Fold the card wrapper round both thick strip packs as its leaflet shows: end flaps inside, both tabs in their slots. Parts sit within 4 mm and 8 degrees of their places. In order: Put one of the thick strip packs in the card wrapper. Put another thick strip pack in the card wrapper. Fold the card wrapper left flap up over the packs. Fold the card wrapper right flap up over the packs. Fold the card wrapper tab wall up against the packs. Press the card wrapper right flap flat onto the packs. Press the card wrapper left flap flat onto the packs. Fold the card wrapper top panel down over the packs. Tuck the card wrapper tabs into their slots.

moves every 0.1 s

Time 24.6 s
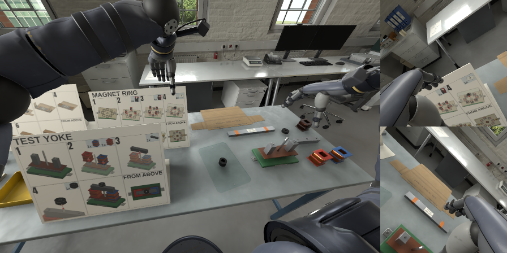C543 R596567340500600500469500595096t515488623i521606624m504606625r487607622l472604602e626583277 L482551362500600500531500405096t515512623i521394624m504394625r487393622l472396602e426522291 E482543

hold
E490498
E466494
E432488
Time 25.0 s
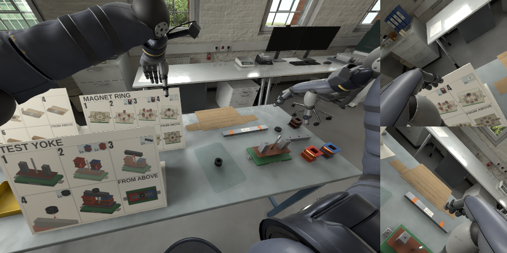C542 R586568347500600500461500592096t515488623i521606624m504606625r487607622l472604602e622583286 L471551360500600500539500408096t515512623i521394624m504394625r487393622l472396602e422522284 E477542

E401482
E381478
E379477
E393480
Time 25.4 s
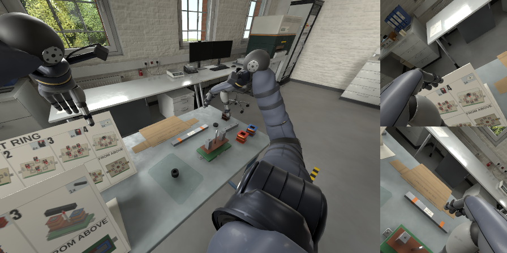C536 R520569373500600500422500563096t515488623i521606624m504606625r487607622l472604602e580585337 L412553329500600500578500437096t515512623i521394624m504394625r487393622l472396602e405524239 E449537

E423486
hold
hold
hold
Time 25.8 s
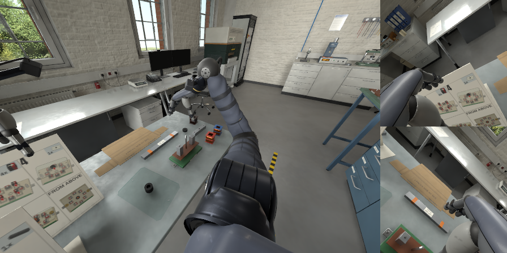C534 R490570374500600500411500546096t515488623i521606624m504606625r487607622l472604602e557586350 L394554309500600500589500454096t515512623i521394624m504394625r487393622l472396602e405525220 E437534

hold
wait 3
E506501
E526506
E556513
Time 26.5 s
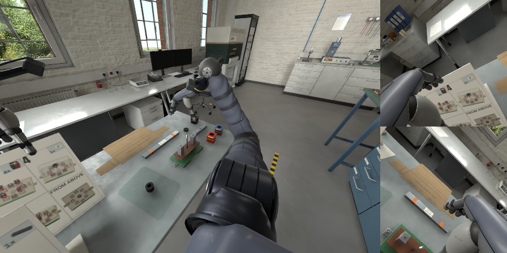C535 R495570374500600500412500548096t515488623i521606624m504606625r487607622l472604602e560586349 L396554313500600500588500452096t515512623i521394624m504394625r487393622l472396602e405524222 E439535

E589520
E617526
E636530
E641532
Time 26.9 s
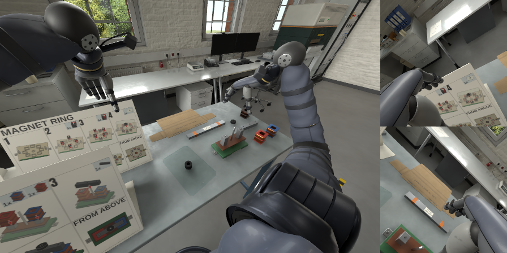C541 R560568362500600500443500582096t515488623i521606624m504606625r487607622l472604602e607583311 L444551351500600500557500418096t515512623i521394624m504394625r487393622l472396602e412522266 E465541

E634531
E614526
E584519
E549511
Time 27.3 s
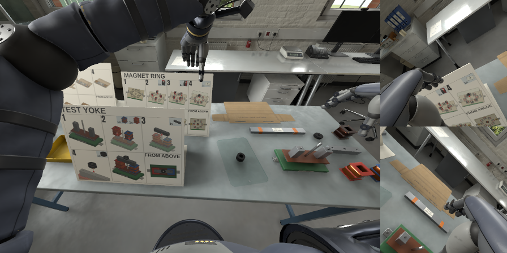C548 R619566316500600500492500600096t515488623i521606624m504606625r487607622l472604602e633581247 L513549364500600500508500400096t515512623i521394624m504394625r487393622l472396602e443520307 E495548

hold
hold
hold
hold
hold
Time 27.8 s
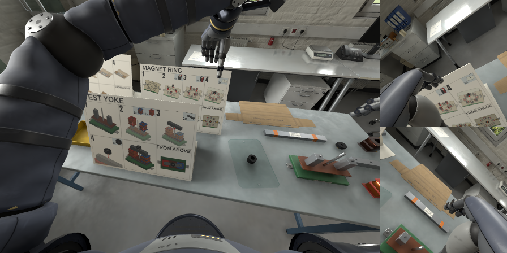C549 R625565306500600500500500600096t515488623i521606624m504606625r487607622l472604602e634581237 L524549363500600500500500400096t515512623i521394624m504394625r487393622l472396602e449520312 E500549

hold
hold
B499500496
B498500490
B497500484
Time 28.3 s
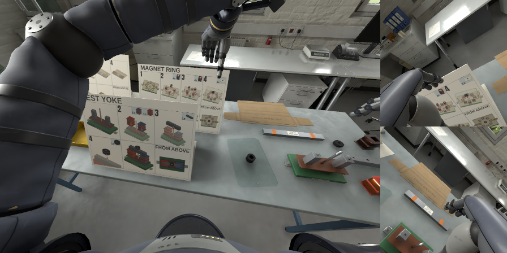C549 R625565306500600500500500600096t515488623i521606624m504606625r487607622l472604602e634581238 L524549363500600500500500400096t515512623i521394624m504394625r487393622l472396602e449520311 E500549

B496500478
R501500499 B494500471
L501500499 B493500465
B492500460
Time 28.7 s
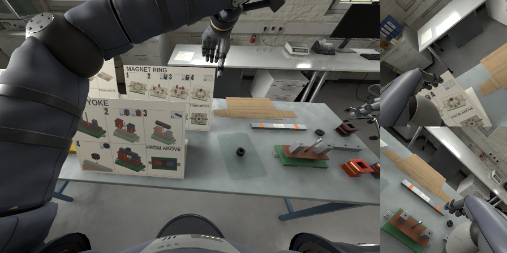C549 R625565306500600500500500600096t515488623i521606624m504606625r487607622l472604602e634581239 L524549363500600500500500400096t515512623i521394624m504394625r487393622l472396602e448520311 E500549

R500500498 B490500455
B489500450
L500499499 B489501444
R500499499 B488501439
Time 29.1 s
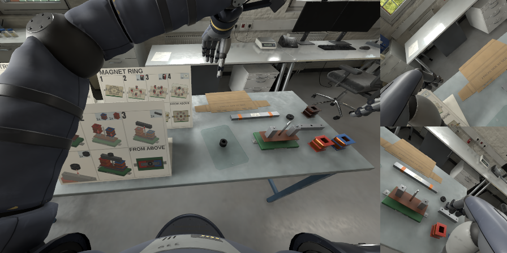C549 R625565306500600500500500600096t515488623i521606624m504606625r487607622l472604602e634581237 L524549363500600500500500400096t515512623i521394624m504394625r487393622l472396602e449520312 E500549

B487501436
L501499499 B486501433
L500499499 B485501429
B484501426
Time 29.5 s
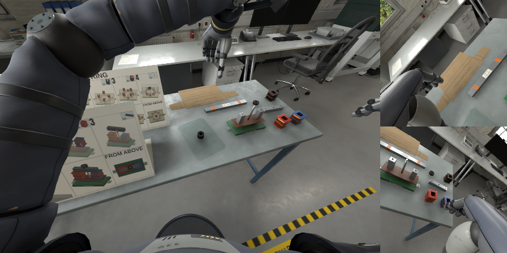C549 R625565306500600500500500600096t515488623i521606624m504606625r487607622l472604602e634581241 L524549363499600500500500400096t515512623i521394624m504394625r487393622l472396602e447519311 E500549

R500500499 B484501423
B484501421
B484501419
B483501418
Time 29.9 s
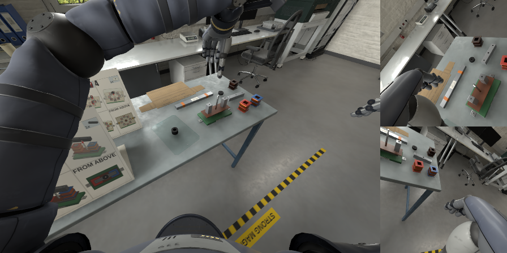C549 R625565306500600500500500600096t515488623i521606624m504606625r487607622l472604602e633581242 L524549363499600500500500400096t515512623i521394624m504394625r487393622l472396602e446519311 E500549

L500500499 B483501417
B483502417
B483502416
B483502418
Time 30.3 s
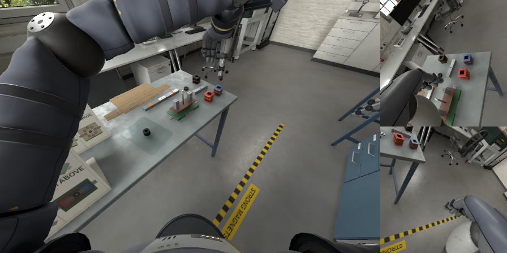C549 R625565306500600500500500600096t515488623i521606624m504606625r487607622l472604602e633581242 L524549363499600500500500400096t515512623i521394624m504394625r487393622l472396602e446520311 E500549

B483501420
B483501422
B484501423
B485501424
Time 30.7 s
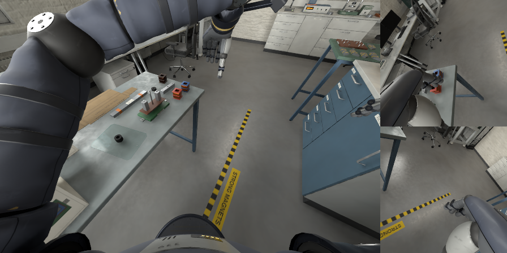C549 R625565306500600500500500600096t515488623i521606624m504606625r487607622l472604602e633581242 L524549363499600500500500400096t515512623i521394624m504394625r487393622l472396602e447520311 E500549

B485501428
B486501432
L498499500 B487501436
B488501440
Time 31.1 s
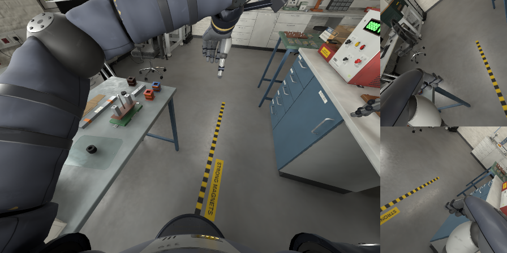C549 R625565306500600500500500600096t515488623i521606624m504606625r487607622l472604602e634581241 L524549363499600500500500400096t515512623i521394624m504394625r487393622l472396602e447520311 E500549

B488501444
B489501449
R499499500 B491501455
L499500500 B492501460
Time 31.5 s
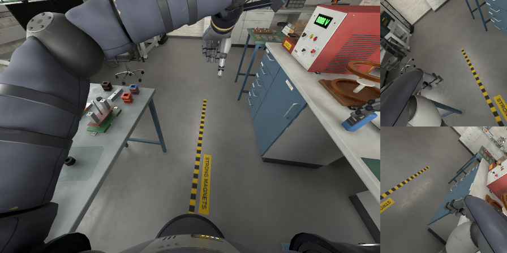C549 R625565306500600500500500600096t515488623i521606624m504606625r487607622l472604602e634581240 L524548363499600500500500400096t515512623i521394624m504394625r487393622l472396602e448520312 E500549

L498501501 B493501465
R499500501 B494501471
R499500501 L499500500 B495501478
B496501484
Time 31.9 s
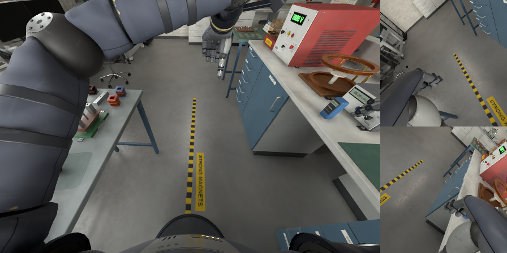C549 R625565306500600500500500600096t515488623i521606624m504606625r487607622l472604602e634581238 L524549363499600500500500400096t515512623i521394624m504394625r487393622l472396602e449520312 E500549

R499500501 L498500500 B498501489
L498500501
B503501499
B507501500
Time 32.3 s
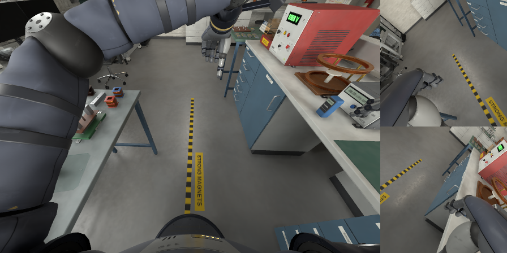C549 R625565306500600500500500600096t515488623i521606624m504606625r487607622l472604602e634581237 L524548363499600500500500400096t515512623i521394624m504394625r487393622l472396602e449520312 E500549

B512501499
B517501498
B523500497
B528500495
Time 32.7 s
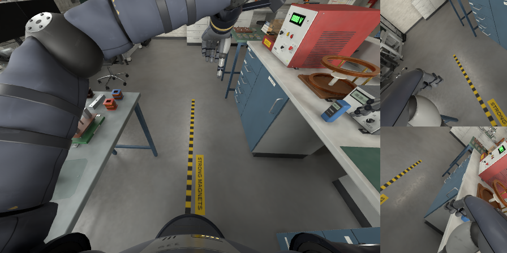C549 R625565306500600500500500600096t515488623i521606624m504606625r487607622l472604602e634581236 L524548363500600500500500400096t515512623i521394624m504394625r487393622l472396602e449520311 E500549

B533500496
B537500496
B541500496
B546500496
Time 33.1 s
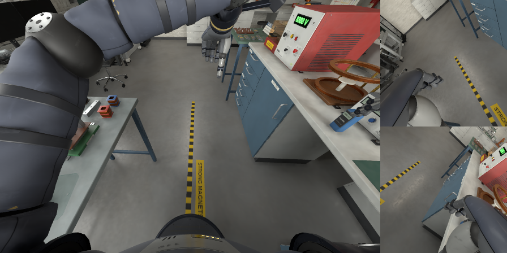C549 R625565306500600500500500600096t515488623i521606624m504606625r487607622l472604602e634581235 L524549363500600500500500400096t515512623i521394624m504394625r487393622l472396602e449520310 E500549

B550500496
B554499496
B557499496
B560499498
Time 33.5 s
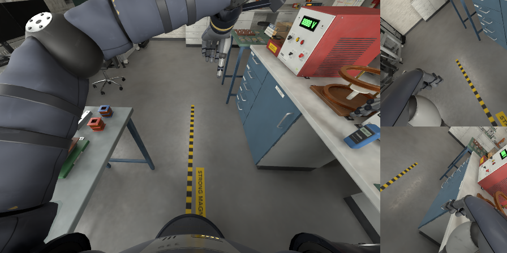C549 R625565306500600500500500600096t515488623i521606624m504606625r487607622l472604602e634581237 L524549363500600500500500400096t515512623i521394624m504394625r487393622l472396602e449520312 E500549

B563499499
B566499499
B568499500
B569499500
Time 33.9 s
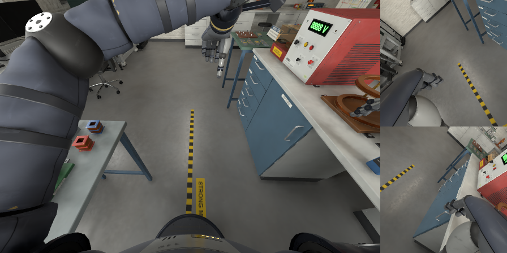C549 R625565306500600500500500600096t515488623i521606624m504606625r487607622l472604602e634581233 L524549363500600500500500400096t515512623i521394624m504394625r487393622l472396602e449520308 E500549

L500500500 B570499501
B572500501
B572500502
B572500501
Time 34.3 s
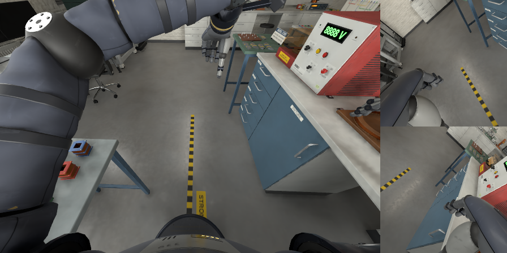C549 R625565306500600500500500600096t515488623i521606624m504606625r487607622l472604602e634581237 L524549363500600500500500400096t515512623i521394624m504394625r487393622l472396602e449520312 E500549

B572500500
B572500500
B571500500
B570500500
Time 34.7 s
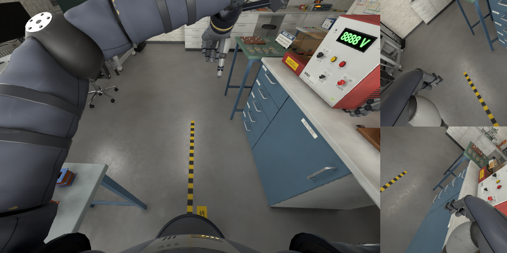C549 R625565306500600500500500600096t515488623i521606624m504606625r487607622l472604602e634581233 L524549363499600500500500400096t515512623i521394624m504394625r487393622l472396602e449520308 E500549

B568500500
B566500500
B563500500
B560500500
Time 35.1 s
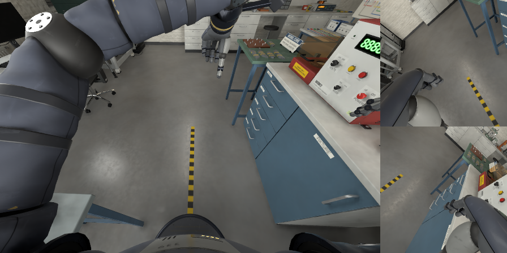C549 R625565306500600500500500600096t515488623i521606624m504606625r487607622l472604602e634581233 L524549363500600500500500400096t515512623i521394624m504394625r487393622l472396602e449520308 E500549

B557500500
B554500500
B551500500
B547500500
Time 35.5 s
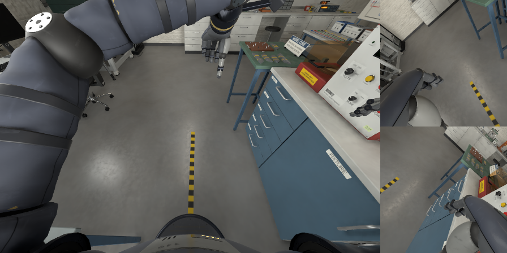C549 R625565306500600500500500600096t515488623i521606624m504606625r487607622l472604602e634581234 L524549363500600500500500400096t515512623i521394624m504394625r487393622l472396602e449520309 E500549

B542500500
B538500499
B533500499
B528500500
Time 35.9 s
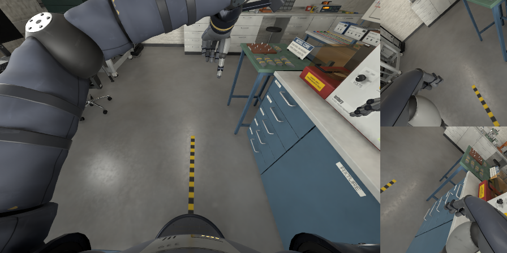C549 R625565306500600500500500600096t515488623i521606624m504606625r487607622l472604602e634581235 L524549363500600500500500400096t515512623i521394624m504394625r487393622l472396602e449520310 E500549

B523500500
B518500500
B513500500
B508500501
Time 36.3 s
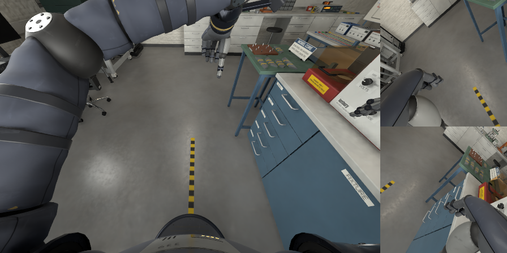C549 R625565306500600500500500600096t515488623i521606624m504606625r487607622l472604602e634581236 L524549363500600500500500400096t515512623i521394624m504394625r487393622l472396602e449520311 E500549

hold
B503500503
B507500506
B511500510
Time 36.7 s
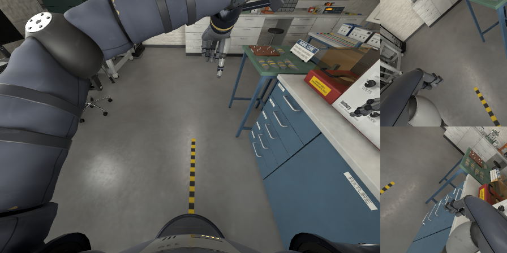C548 R625565306500600500500500600096t515488623i521606624m504606625r487607622l472604602e634581237 L524548363499600500500500400096t515512623i521394624m504394625r487393622l472396602e449520312 E500549

B516500514
B521500518
B525500521
R499499501 B528500525
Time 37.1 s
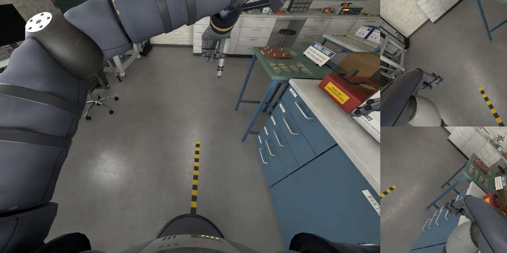C549 R625565306500600500500500600096t515488623i521606624m504606625r487607622l472604602e634581234 L524549363499600500500500400096t515512623i521394624m504394625r487393622l472396602e450520311 E500549

L499500501 B533500529
R499500501 B537501533
L498501502 B541501536
B545501538
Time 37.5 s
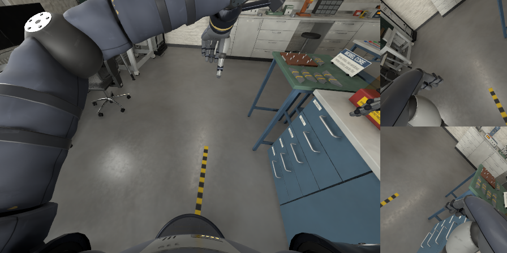C549 R625565306500600500500500600096t515488623i521606624m504606625r487607622l472604602e634581233 L523549363499600500500500400096t515512623i521394624m504394625r487393622l472396602e450520310 E500549

R499500501 B548502541
R499500501 B551502545
B555502546
B558502548
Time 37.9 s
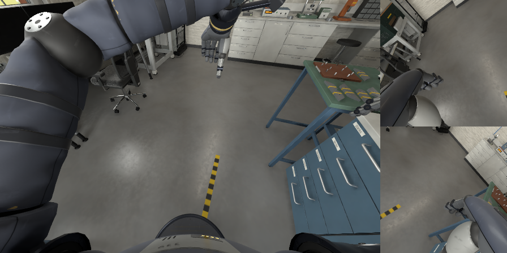C549 R625565307500600500500500600096t515488623i521606624m504606625r487607622l472604602e634581231 L523549363499600500500500400096t515512623i521394624m504394625r487393622l472396602e450520310 E500549

B560503551
B563503554
B565503555
B567504556
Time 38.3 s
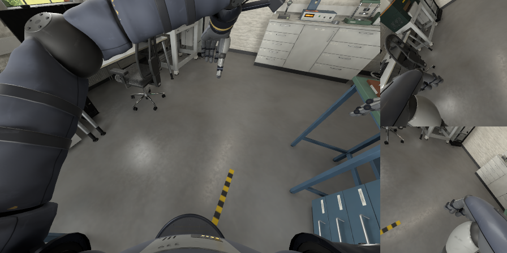C549 R625565307500600500500500600096t515488623i521606624m504606625r487607622l472604602e634581237 L523549363499600500500500400096t515512623i521394624m504394625r487393622l472396602e448520312 E500549

B569504559
R498499501 B570504558
B571504559
B572504561
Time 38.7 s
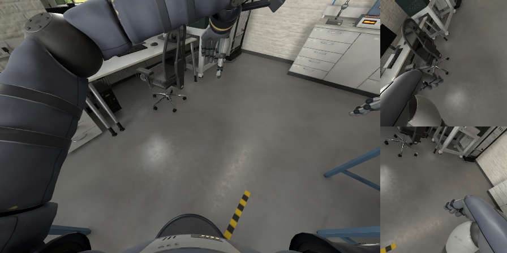C549 R625565307500600500500500600096t515488623i521606624m504606625r487607622l472604602e634580230 L523549363499600500500500400096t515512623i521394624m504394625r487393622l472396602e450520309 E500549

B573504561
L498500500 B573505561
B573505562
B573505560
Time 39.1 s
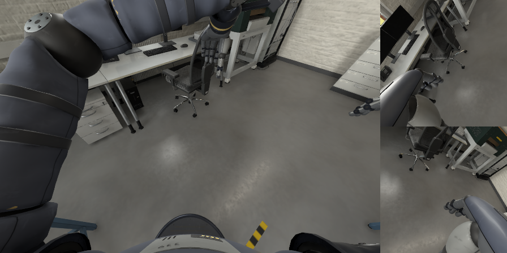C549 R625565307500600500500500600096t515488623i521606624m504606625r487607622l472604602e634580229 L523549363499600500500500400096t515512623i521394624m504394625r487393622l472396602e450520309 E500549

B573504559
B572504559
B571504560
B569504559
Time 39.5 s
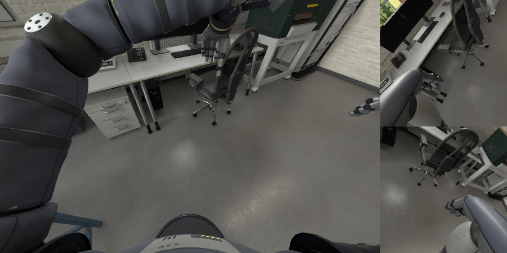C549 R625565307500600500500500600096t515488623i521606624m504606625r487607622l472604602e634580230 L523549363499600500500500400096t515512623i521394624m504394625r487393622l472396602e450520309 E500549

B568504557
B566504555
B564504553
B561504551
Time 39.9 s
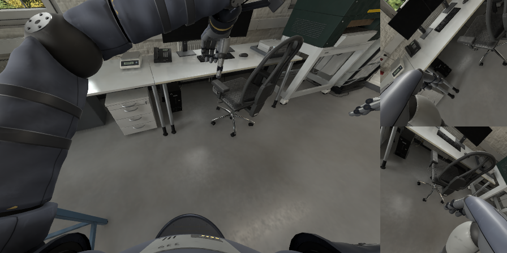C549 R625565307500600500500500600096t515488623i521606624m504606625r487607622l472604602e634580230 L523549363499600500500500400096t515512623i521394624m504394625r487393622l472396602e450520309 E500549

B559503548
B556503545
B553503544
B550503542
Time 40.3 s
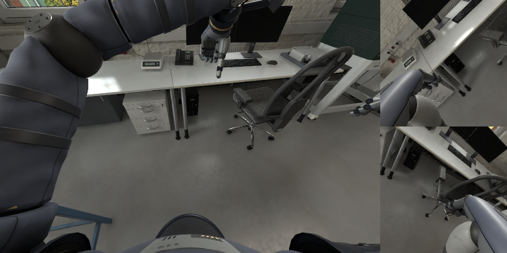C549 R625565307500600500500500600096t515488623i521606624m504606625r487607622l472604602e635580232 L523549363499600500500500400096t515512623i521394624m504394625r487393622l472396602e450520310 E500549

B546503537
R500499498 B542502534
L500499498 B539502529
B535502527
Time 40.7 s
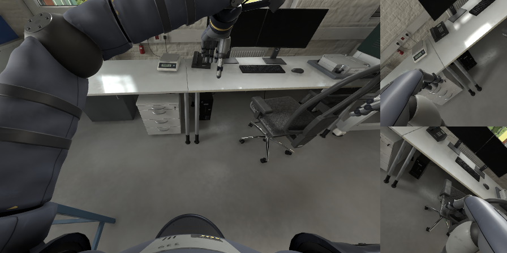C549 R625565306500600500500500600096t515488623i521606624m504606625r487607622l472604602e635580233 L523549363500600500500500400096t515512623i521394624m504394625r487393622l472396602e450520310 E500549

R500500499 B531501523
B527501518
R500499498 L501499498 B523501515
B518501512
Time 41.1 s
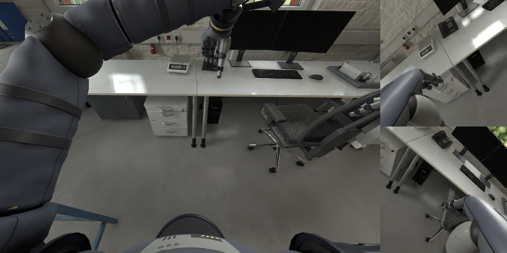C549 R625565306500600500500500600096t515488623i521606624m504606625r487607622l472604602e635581235 L524549363500600500500500400096t515512623i521394624m504394625r487393622l472396602e449520311 E500549

B513501508
B509501506
B505501503
hold
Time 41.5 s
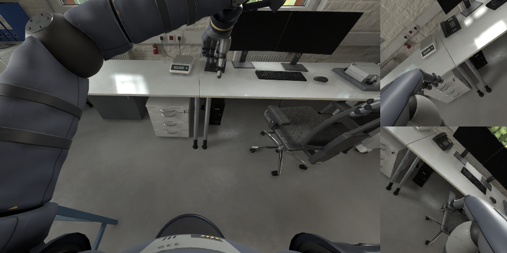C549 R625565306500600500500500600096t515488623i521606624m504606625r487607622l472604602e634580237 L524549363500600500500500400096t515512623i521394624m504394625r487393622l472396602e449520311 E500549

hold
hold
hold
hold
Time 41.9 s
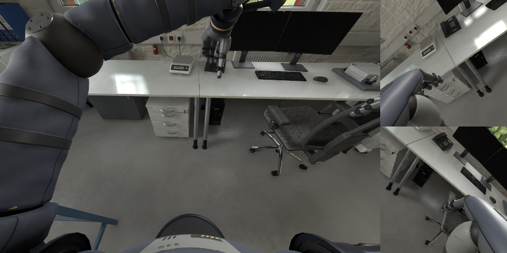C549 R625565306500600500500500600096t515488623i521606624m504606625r487607622l472604602e634581237 L524549363500600500500500400096t515512623i521394624m504394625r487393622l472396602e449520312 E500549

hold
hold
R500500499
hold
hold
